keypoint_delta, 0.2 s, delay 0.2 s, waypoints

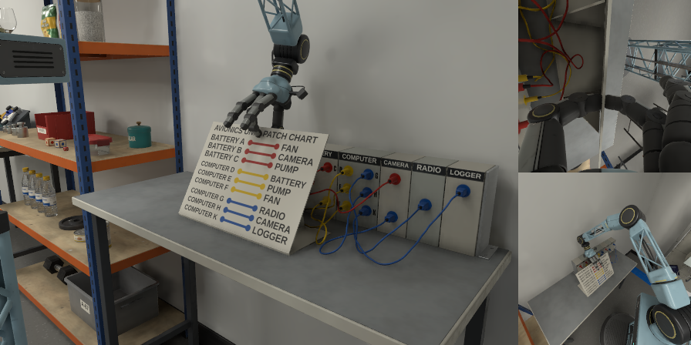R -2 172 1110, -34 86 -37, -58 -51 -64, 0, tips 0 -13 157, 30 95 176, 0 7 160, -30 96 176. Base. Camera 412, 0 24 97, 100 1 0

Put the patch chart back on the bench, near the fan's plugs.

R501499503503502501503503501t500499500i500500500m500499500r500500500 B500500500
